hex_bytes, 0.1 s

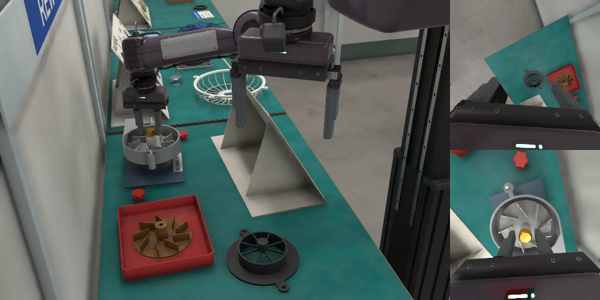R -227 614 1179, 0 100 0, -99 0 13, 38. L 67 306 595, 0 100 0, -94 0 34, 110. Base. Camera 1514, -2 50 86, 100 4 0

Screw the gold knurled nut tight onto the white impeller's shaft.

7FF7FF8007E980E592A69800800800800800800000800800800
